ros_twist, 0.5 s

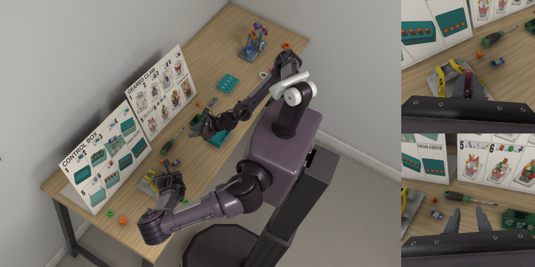R 434 -216 120, 69 16 -70, 23 -97 0, 32. L 443 32 72, 52 -47 -72, -67 -74 0, 13. Base. Camera 35 915 1674, 18 -58 -79, -88 -45 13

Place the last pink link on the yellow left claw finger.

right_twist: {linear: {x: 0.000, y: 0.000, z: 0.000}, angular: {x: 0.00, y: 0.00, z: 0.00}}
right_gripper: {position: 0.032}
left_twist: {linear: {x: -0.003, y: 0.005, z: 0.014}, angular: {x: 0.00, y: -0.01, z: 0.03}}
left_gripper: {position: 0.035}
cmd_vel: {linear: {x: 0.000, y: 0.000}, angular: {z: 0.000}}
